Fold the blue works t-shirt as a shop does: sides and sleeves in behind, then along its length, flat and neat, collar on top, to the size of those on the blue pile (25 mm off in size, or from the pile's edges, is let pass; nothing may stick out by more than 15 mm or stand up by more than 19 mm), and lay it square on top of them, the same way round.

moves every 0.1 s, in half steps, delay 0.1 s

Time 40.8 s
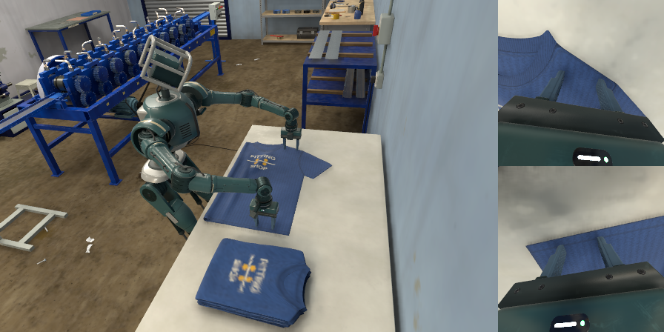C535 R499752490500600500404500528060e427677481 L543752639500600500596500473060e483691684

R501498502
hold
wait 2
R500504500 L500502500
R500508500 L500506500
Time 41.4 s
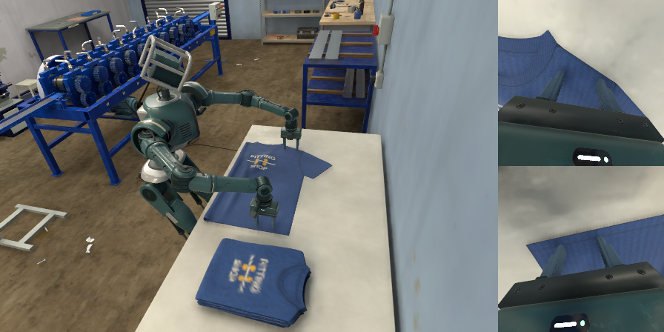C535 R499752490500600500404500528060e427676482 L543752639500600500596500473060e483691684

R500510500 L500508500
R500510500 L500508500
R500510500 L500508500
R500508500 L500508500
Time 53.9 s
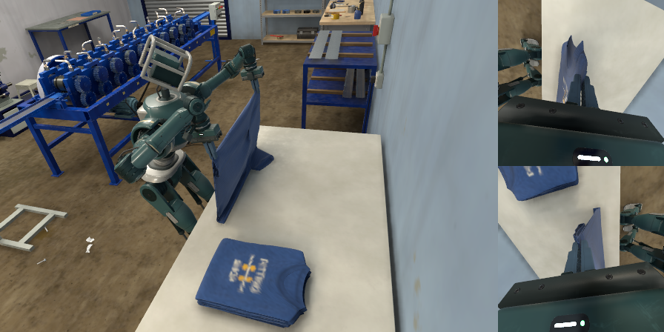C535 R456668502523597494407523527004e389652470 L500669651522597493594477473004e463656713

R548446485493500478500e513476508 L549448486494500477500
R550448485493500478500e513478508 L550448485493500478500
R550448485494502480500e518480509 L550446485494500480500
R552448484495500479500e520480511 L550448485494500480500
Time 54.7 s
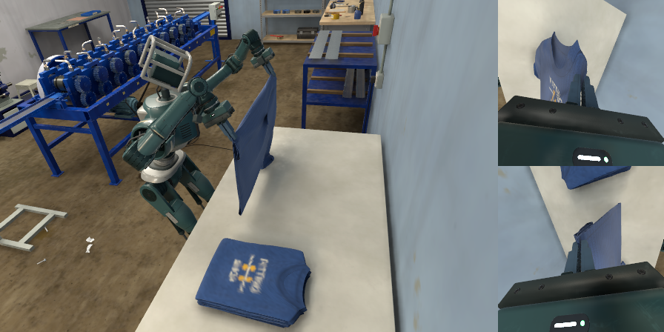C535 R478645496550586486418552524004e398643474 L522645645550586485582448476004e468647704

R553456486494500485500 L552456484497500485500
R550458485495500486500 L550458485495500486500
R550460485497500488500 L549462486495498486500e509482477
R548464485497502488500 L549464486497498488500e508478476
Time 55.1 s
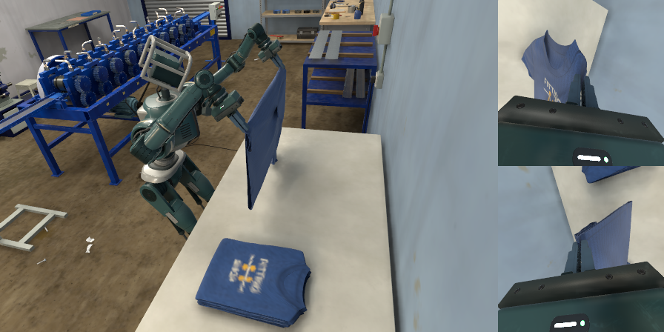C535 R490635493559579483424561522004e404639478 L533636642558579483576439478004e472643697

R544468487497502488500 L547466487498500489500
R544468487496500491500 L544468487498500489500
R541470486497500492500 L540472487497500492500
R538474489497500492500 L537474490497500492500
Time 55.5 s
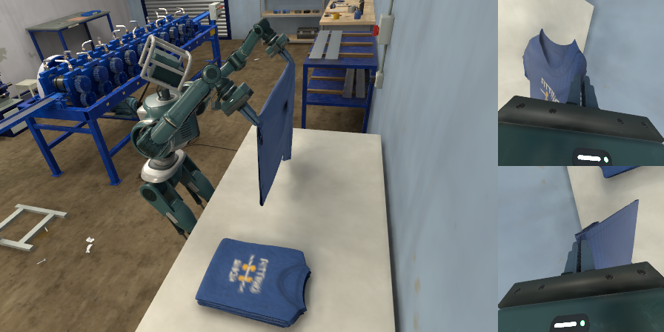C535 R500628490564574481429567521004e410635481 L544628639564574481571433479004e474639691

R532478490498500494500 L533478492
R528480491498500494500 L529482493498500494500
R517488496 L515490494
L504496499
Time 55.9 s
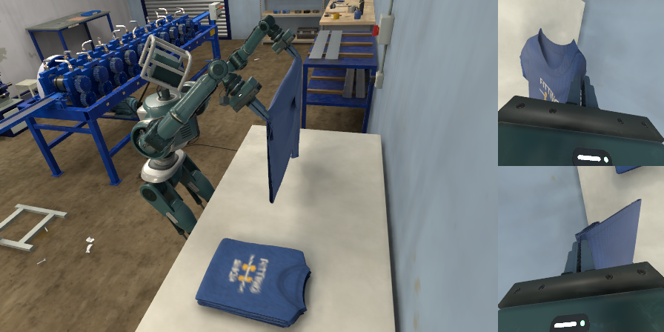C535 R507623487567571481432570520004e415633485 L551623637567571480568430480004e476636685

R500500500
hold
hold
hold
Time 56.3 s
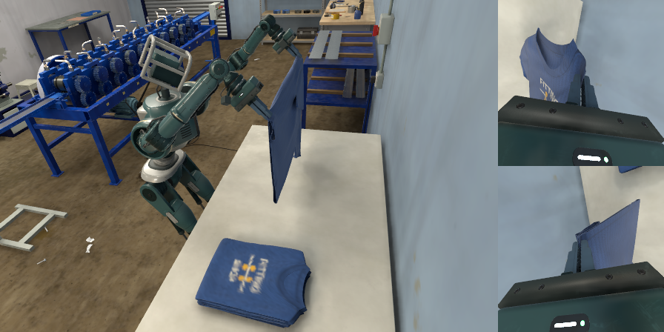C535 R508622487568571480432571520004e415633486 L552623637568571480568429480004e476636685

hold
hold
hold
hold
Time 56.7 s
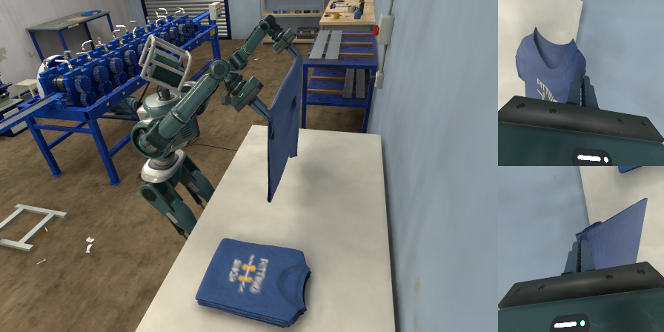C535 R508622487568571480432571520004e415633486 L552623637568571480568429480004e476636685

hold
hold
hold
hold
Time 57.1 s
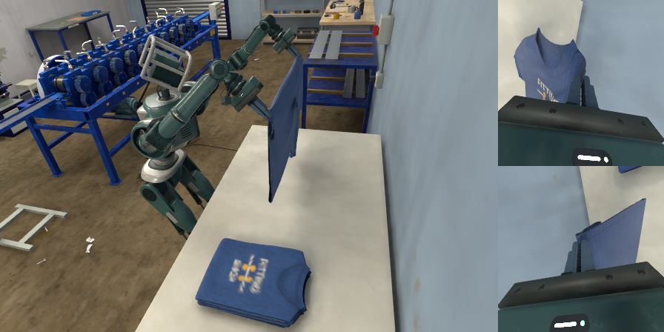C535 R508622487568571480432571520004e415633486 L552623637568571480568429480004e476636685

hold
hold
hold
hold
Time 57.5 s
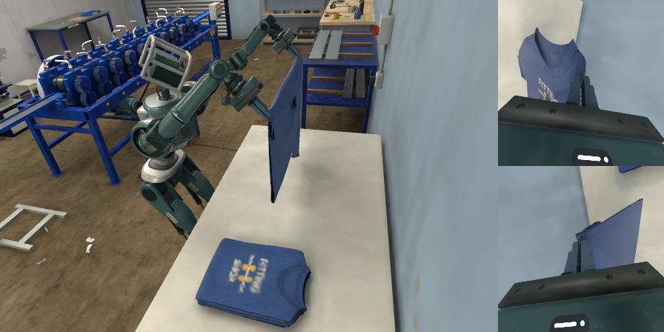C535 R508622487568571480432571520004e415633486 L552623637568571480568429480004e476636685

hold
hold
hold
hold
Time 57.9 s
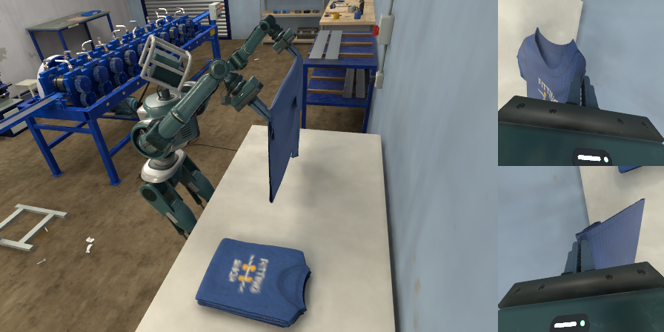C535 R508622487568571480432571520004e415633486 L552623637568571480568429480004e476636685

hold
hold
hold
hold
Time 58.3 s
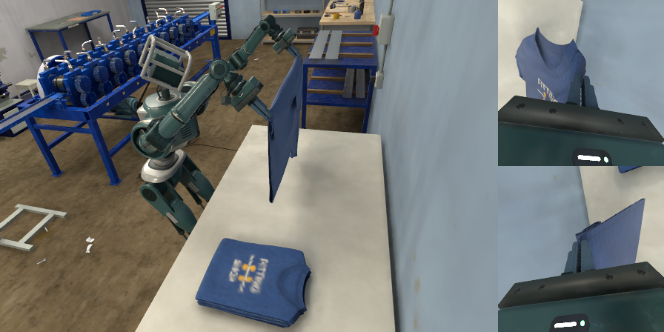C535 R508622487568571480432571520004e415633486 L552623637568571480568429480004e476636685

R415478524 L418478525
R358466541 L361464541e456498574
R458486509 L459484514e487496516
R589520474 L589522474e527496450
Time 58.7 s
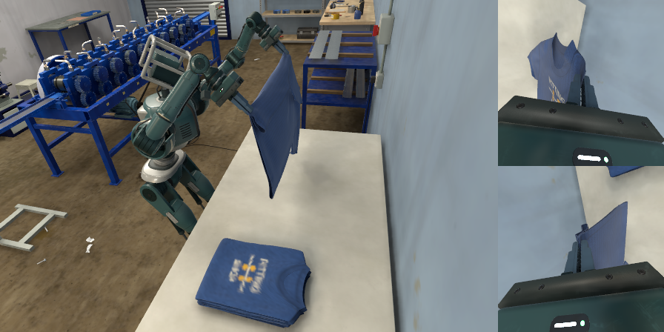C535 R490617492569569480433572519004e406633481 L534617642569569480567428481004e471636693

R543520488 L543522485e507500488
R419486524 L418486525e471502549
R455476512 L454474517
R576512477e547494523 L576512480
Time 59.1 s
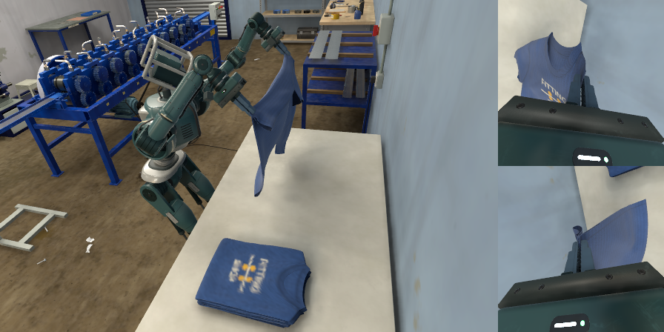C535 R491618492569570480433572519004e407633481 L535618641569570480567428481004e471636693

R549524486e509496506 L546524486
R424490520e447500478 L425490522
R452476511 L454474517
R589512474 L587514475
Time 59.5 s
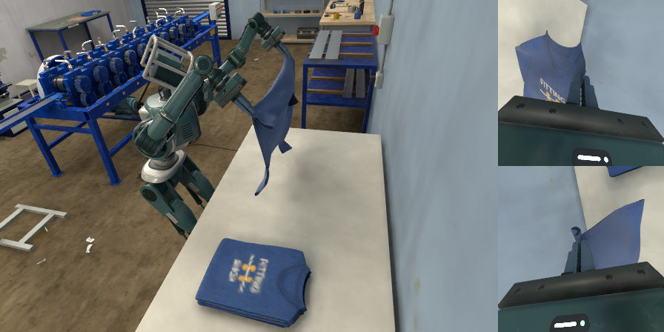C535 R491617492569570480433572519004e406633481 L535618641569570480567428481004e472636693

R634546462 L630546460
R561528480 L561526483
hold
hold
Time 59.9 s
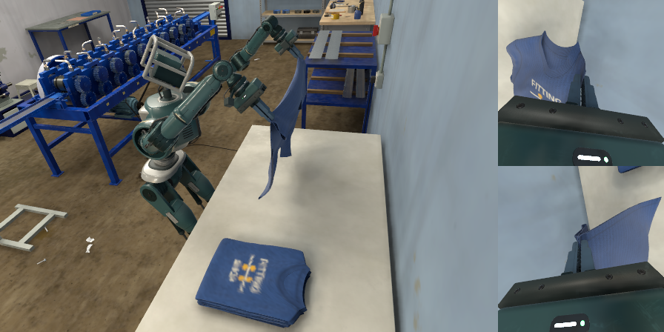C535 R508623487568571481432570520004e415633486 L552623636567571480568430480004e477636684

L509506499
R511508498
R501500502
R500498500
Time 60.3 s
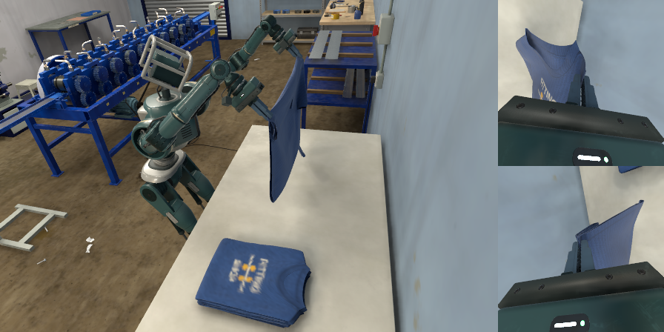C535 R508623487568571480432571520004e415633486 L552623636568571480568429480004e476636685

R508504497
R511506498
hold
hold
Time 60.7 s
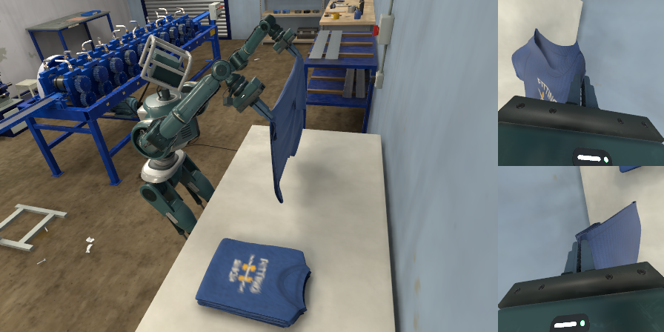C535 R510623487568571480432571520004e416633486 L552623637568571480568429480004e476636685

R497500499
hold
L500500500
hold
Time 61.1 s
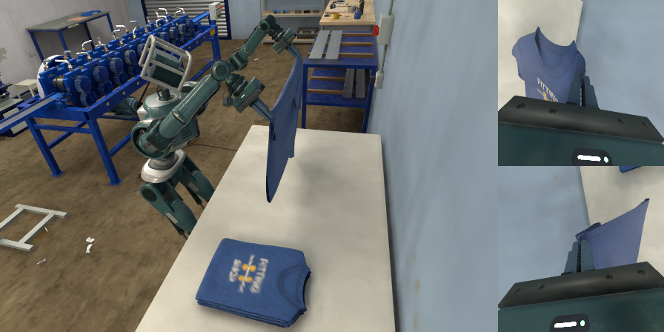C535 R509623487568571480432571520004e416633486 L552623637568571480568429480004e476636685

hold
hold
hold
hold
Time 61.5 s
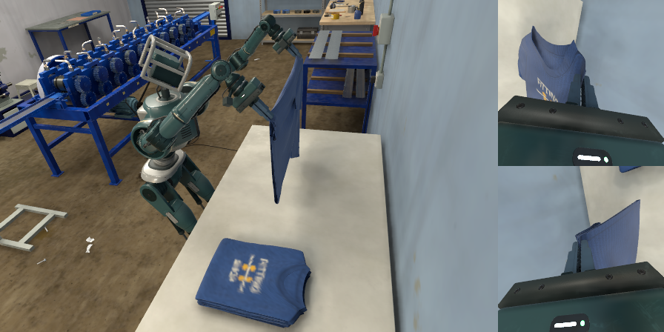C535 R509623487568571480432571520004e416633486 L552623637568571480568429480004e476636685

hold
hold
hold
hold
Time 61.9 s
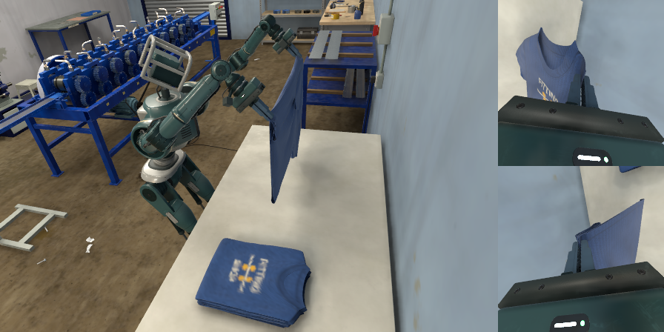C535 R509623487568571480432571520004e416633486 L552623637568571480568429480004e476636685

hold
hold
hold
hold
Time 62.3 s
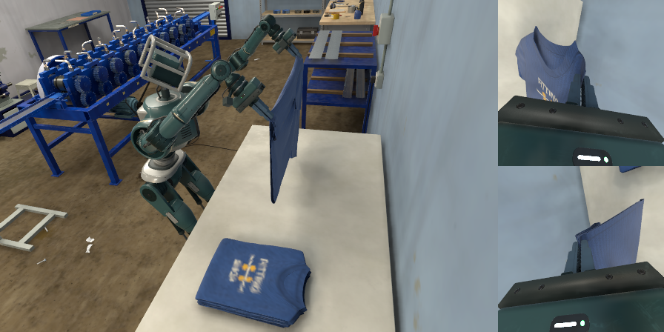C535 R509623487568571480432571520004e416633486 L552623637568571480568429480004e476636685

hold
hold
hold
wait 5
R407466527 L411466526e470490545
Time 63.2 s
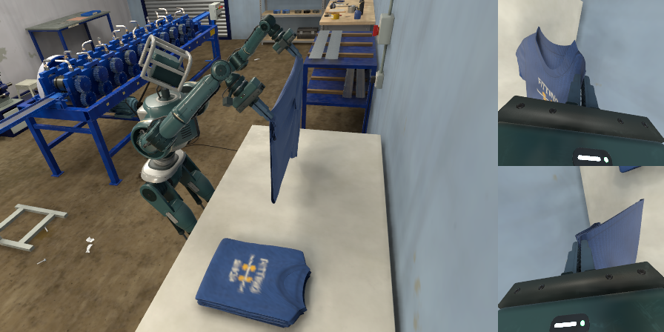C535 R509623487568571480432571520004e416633486 L552623637568571480568429480004e476636685

R314432554 L323434553e441484581
R371452535 L379456539
R567526481 L567528481
R614548468 L612550465
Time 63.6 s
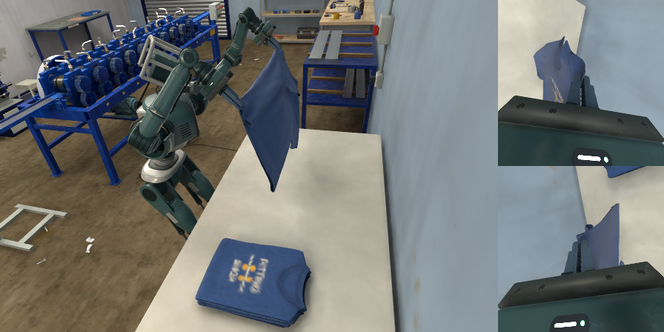C535 R484613494570569480434572519004e403632481 L527613644570569480566428481004e469635695

R457492512 L459492511e480492523
R394454529 L396452532
R535504488 L536504492
R605544470 L603546471
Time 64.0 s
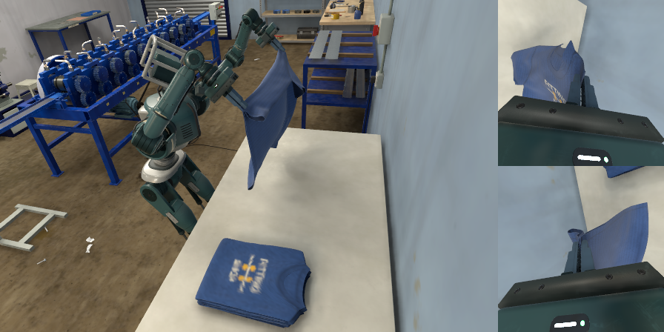C535 R485614494569569480433572519004e404632481 L529614643569570480567428481004e469634695

R472502509e466492492 L472502509e480494523
R401458529 L400456531
R527498489 L527498494
R601542470 L601542470
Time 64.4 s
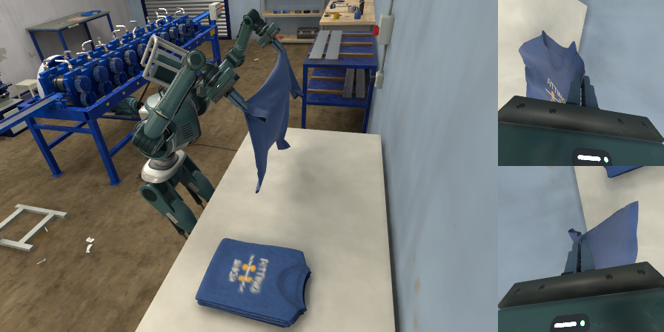C535 R486614494569570480433572519004e403631481 L529614643569570480567428481004e469635695

R474504508 L474502508
R403460528 L402458530
R527498489 L527500494e514500478
R660560454 L659564452
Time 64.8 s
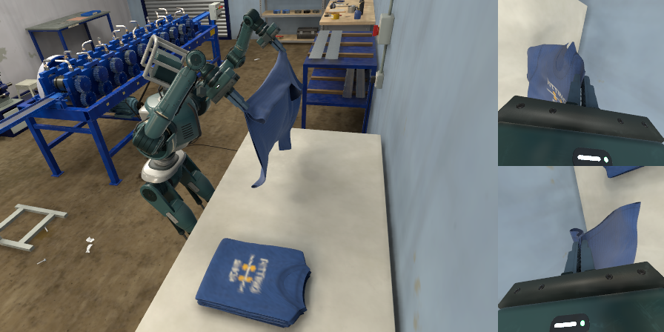C535 R486614494569570480433572519004e404632481 L529614643569570480567428481004e470635694

R640562458 L640562460
R538510489 L538508491
R485480503
hold
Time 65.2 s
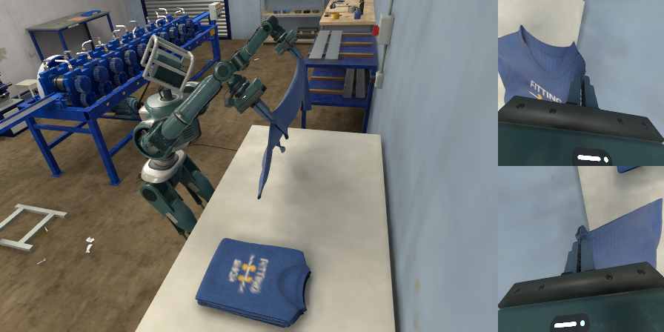C535 R509623487567571481432570520004e415633486 L552623636567571480569430480004e476636685

hold
hold
hold
hold
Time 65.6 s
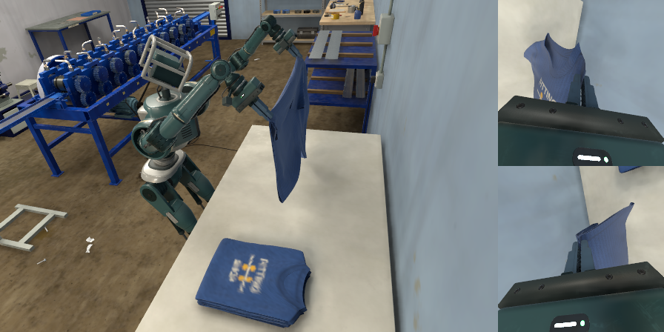C535 R509623487568571480432571520004e415633486 L552623637568571480568429480004e476636685

R500500500
R496496501 L500500500
R489492502 L496496501
R489494502
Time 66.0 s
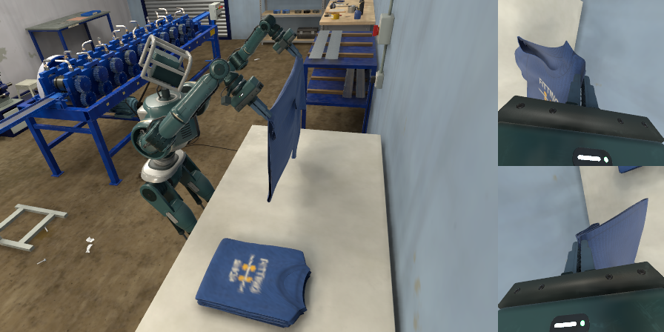C535 R508622487568571480432571520004e415633486 L552623637568571480568429480004e476636685

R494496502 L496496501
R496496501 L498498501
hold
hold
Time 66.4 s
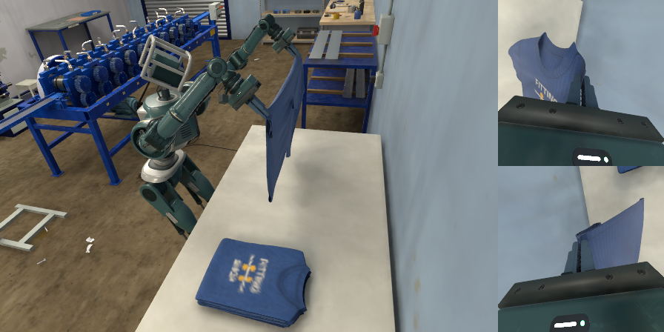C535 R506621488568571480432571520004e414633485 L551622637568571480568429480004e476636685

hold
hold
hold
hold
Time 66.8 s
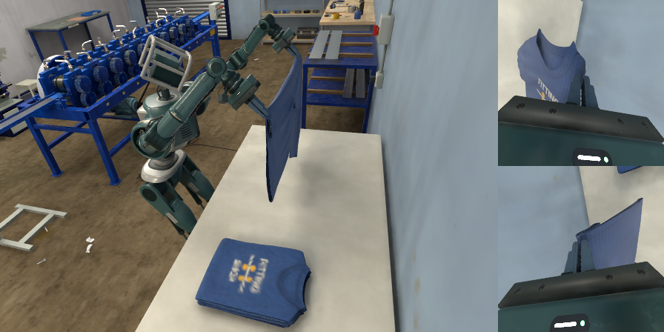C535 R506621488568571480432571520004e414632485 L551622637568571480568429480004e476636685

hold
hold
R500500500
hold
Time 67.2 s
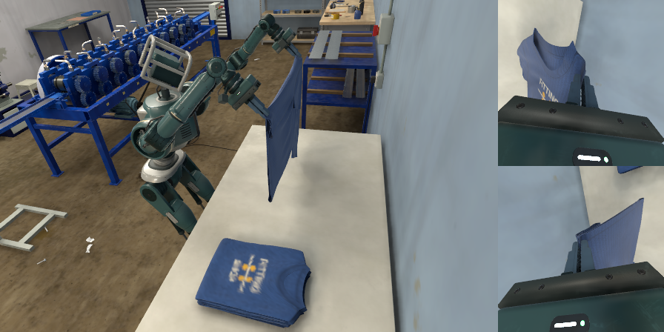C535 R506621488568571480432571520004e414632485 L551622637568571480568429480004e476636685

hold
hold
hold
hold
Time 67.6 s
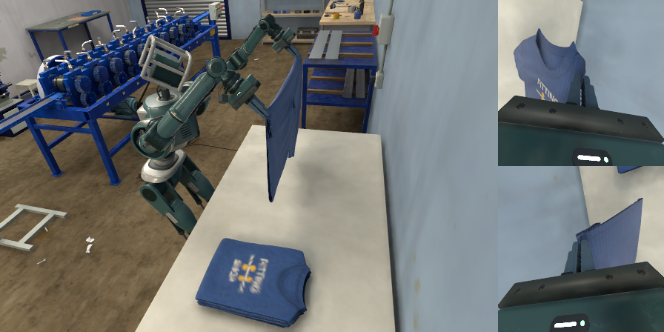C535 R506621488568571480432571520004e414632485 L551622637568571480568429480004e476636685

hold
hold
hold
hold
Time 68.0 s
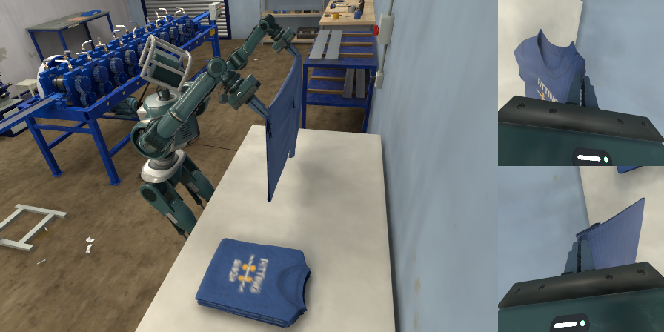C535 R506621488568571480432571520004e414632485 L551622637568571480568429480004e476636685

hold
hold
hold
hold
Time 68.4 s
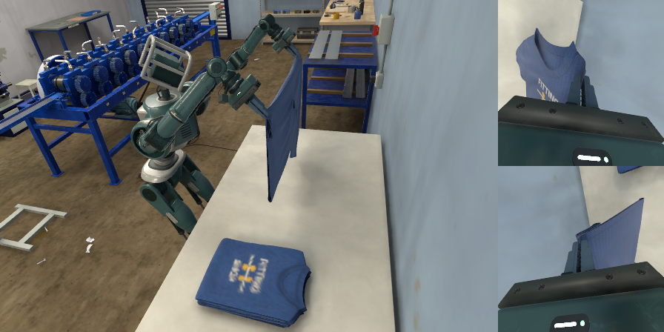C535 R506621488568571480432571520004e414632485 L551622637568571480568429480004e476636685

hold
hold
hold
hold
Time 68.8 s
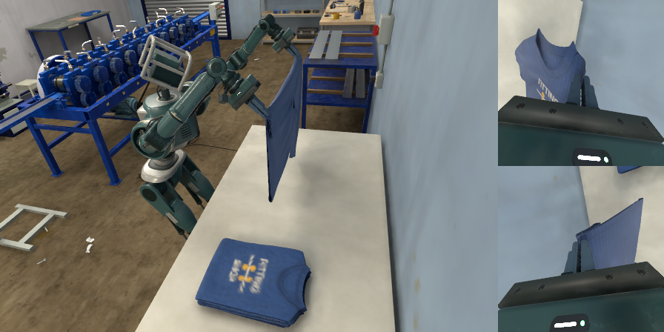C535 R506621488568571480432571520004e414632485 L551622637568571480568429480004e476636685

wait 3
R497512499 L491508501
R491524501501500502500 L483518504501500502500
R485528503 L480524506502500503500
R482526505501500504500 L477528506501500504500
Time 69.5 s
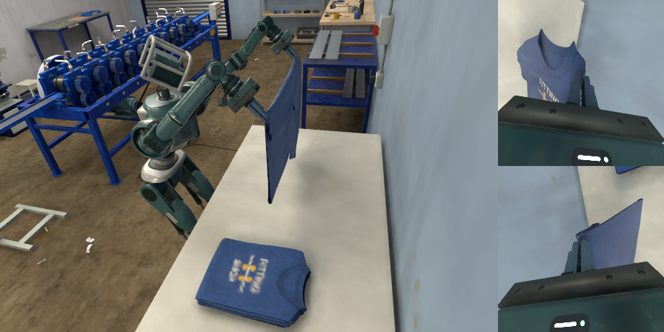C535 R505624488568571481432570520004e413634484 L549624637567571480568430480004e476637687

R476526504501500504500 L476526507501500504500
R471524507501500504500 L472524509501500504500
R467520508502500506500e475506488 L468520510502500506500
R462518511502500506500 L463518513502500506500
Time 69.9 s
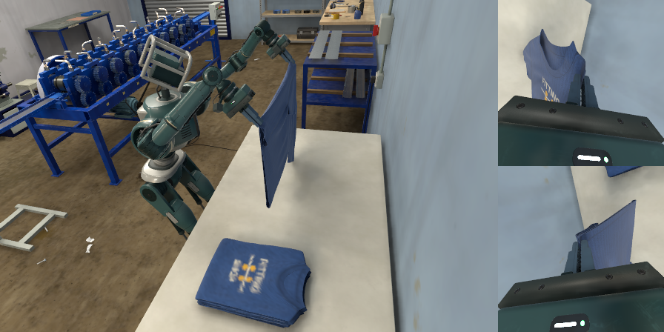C535 R499630489565573481430568520004e409637480 L543630639565573481571432480004e474641692

R459516514502500506500 L459516514502500506500e485502525
R453516513503500508500 L454516514502500506500
R450516515503500508500 L451514514503500508500
R450516515503500508500 L450516515503500508500
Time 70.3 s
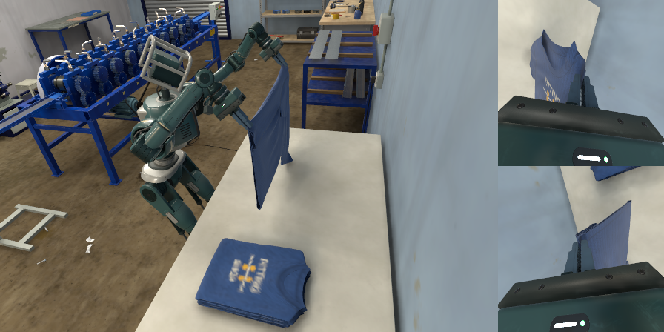C535 R490634492562577482426564521004e404639477 L534634642562576482573436479004e471642698

R449518513501500509500 L450518515503500508500
R449520513501500509500 L448518516501500509500
R448520516504500509500 L448520516502500511500
R445522515504500509500 L446522517502500511500
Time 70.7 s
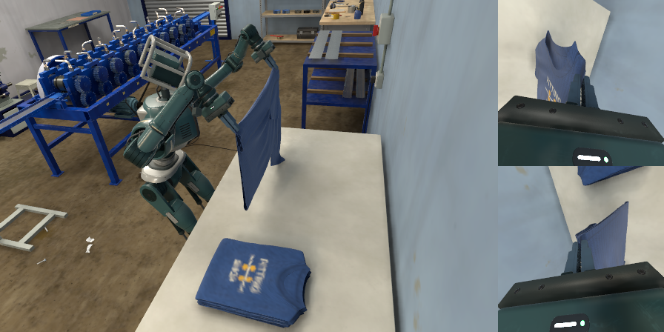C535 R479638495557580483423560522004e398641475 L522638645557580483577440478004e468645703

R445524515502500511500 L445522515502500511500
R448524516502500511500 L447522514504500509500e481506522
R450526515503500512500 L450526515504500509500e475502524
R450528515503500512500 L451528517503500512500e474502525
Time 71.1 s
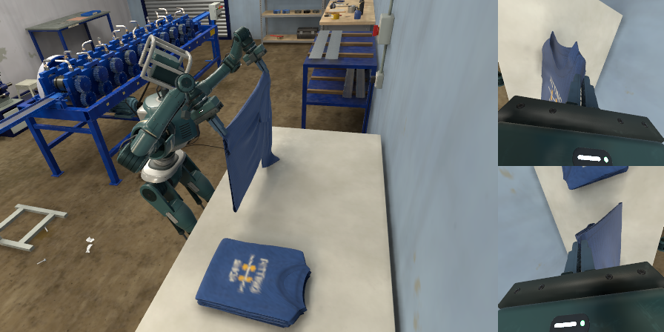C535 R467643499552584485419554523004e392644473 L510643648551584485581446476004e465647708

R451532514503500512500 L452532515505500514500e479506522
R453536513505500514500 L454534514505500514500
R456540513505500514500 L456538513503500515500
R457542512503500515500 L456542513503500515500
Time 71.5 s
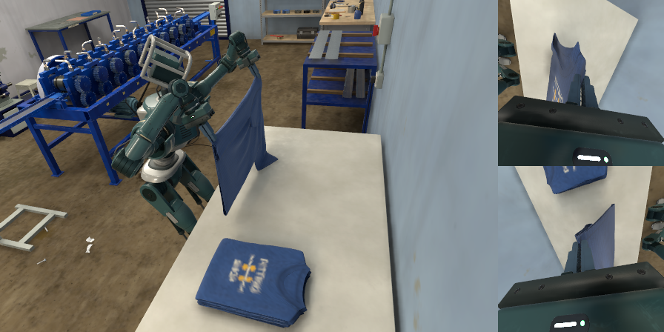C535 R456651502544589488414545525004e387648471 L500651651543589488586455475004e460649713

R459544511504500517500 L459544511505500514500
R463546510506500515500 L463544510505500514500
R468546510505500514500 L466546511506500515500
R470546509503500515500 L471546510504500517500
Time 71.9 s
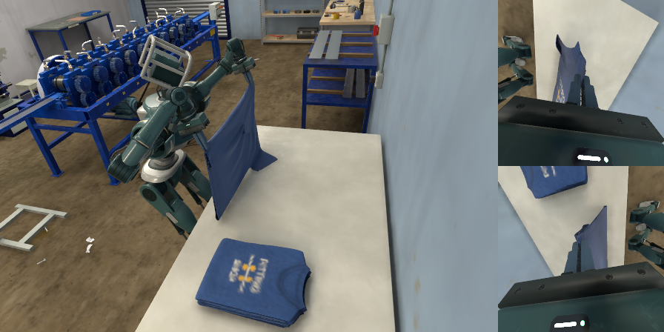C535 R448661504534594491410535526004e383652469 L491661654534594490590465474004e457653717

R474546508504500517500 L474546508504500517500
R478548507506500515500 L477548506506500515500
R482548505506500515500 L482548505506500515500
R483546504504500517500 L483548504503500515500
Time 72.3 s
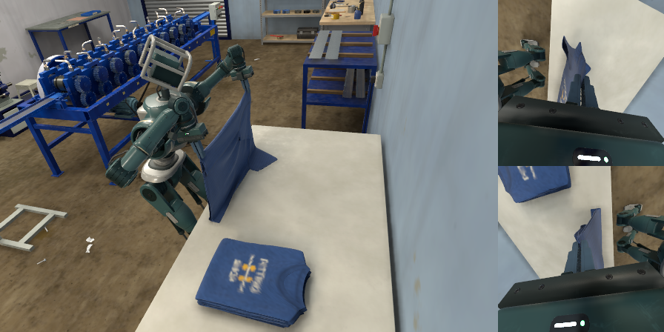C535 R442671506523597494407524527004e380656468 L486671655522597494594477473004e455657719

R486546505503500515500e492510498 L486546505502500513500
R489544502503500512500e487508499 L491544504503500512500
R491540501504500509500 L492542503505500511500
R494538502504500509500 L494540502504500509500
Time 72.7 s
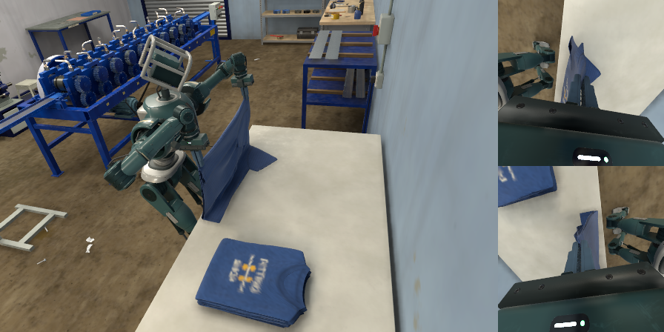C535 R439681507512599497405513527004e378659468 L483682656512599496595487473004e453660721

R496538501501500509500 L497536502501500509500
R498534501501500509500 L497534502501500509500
R498532501503500508500 L498532501503500508500
R497526499502500506500 L498528501503500505500
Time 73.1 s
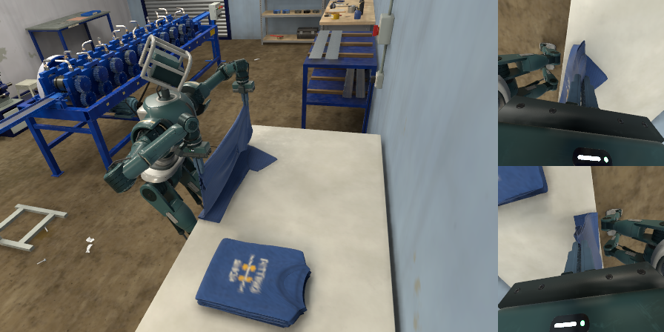C535 R439689507506600498404506528004e378661468 L482690656505600498596494472004e452663721

R499516498 L498516501
R500504500
hold
hold
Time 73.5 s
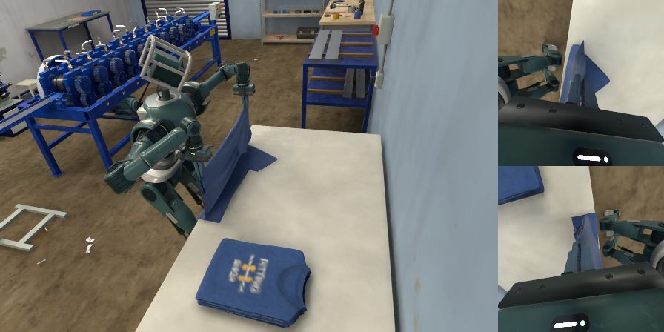C535 R438692507504600499404504528004e377662468 L482693657504600499596496472004e452664722

R500500500
hold
R502502499 L502500499
R504504499 L506502498
R504504499 L506504498501500502500
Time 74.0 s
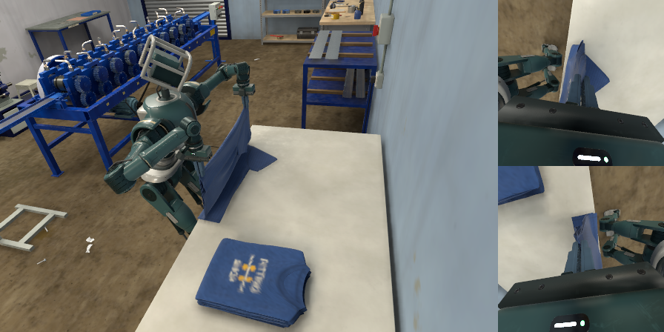C535 R439693507504600499404504528004e378662468 L482693656504600499596496472004e452664722

hold
hold
hold
hold
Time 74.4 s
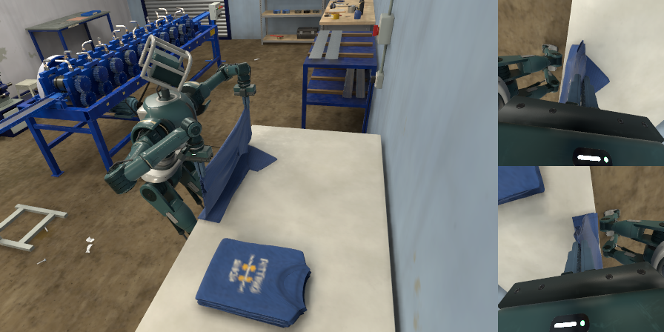C535 R439693507504600499404504528004e378662468 L483693656503600499596497472004e453664721

hold
hold
hold
hold
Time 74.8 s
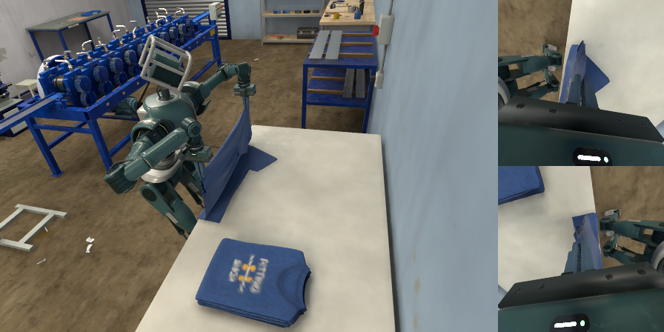C535 R439693507504600499404504528004e378662468 L483693656503600499596497472004e453664721

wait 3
R503502498 L486500505
R508504497 L472500509
R506508498 L468504510
R504512499 L467510508
